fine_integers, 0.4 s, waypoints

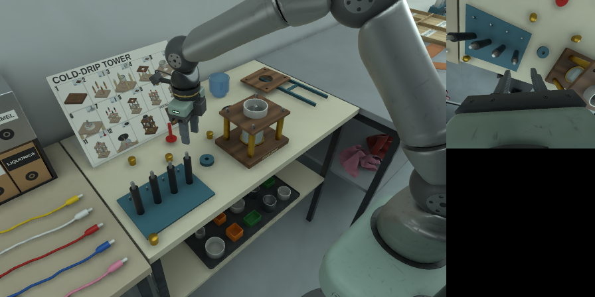R 562 215 186, 0 0 -100, 46 -89 0, 43. Base. Camera 30 561 690, 57 -49 -66, -65 -76 1
56229,21543,18629,30501,7472,-80,4251,0,0,0

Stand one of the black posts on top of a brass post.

56160,23453,15872,30361,8153,56,4251,-2,2,0
